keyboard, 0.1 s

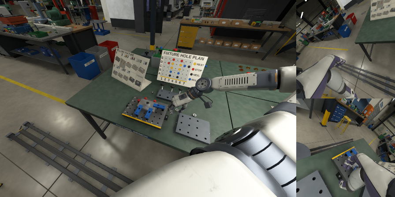R 172 501 364, -2 100 2, -100 -2 -5, 39, tips 15 20 124, 23 74 125, 6 74 125, -10 40 66, -21 40 59. L -579 280 24, 0 100 0, 47 0 -88, 96, tips 15 12 123, 21 -106 124, 4 -106 125, -13 -107 122, -28 -104 102. Base. Head -28 47. Camera 1497, 0 73 69, 100 0 0

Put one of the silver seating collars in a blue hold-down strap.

R> d7 f10 w14 q2 l1 z2
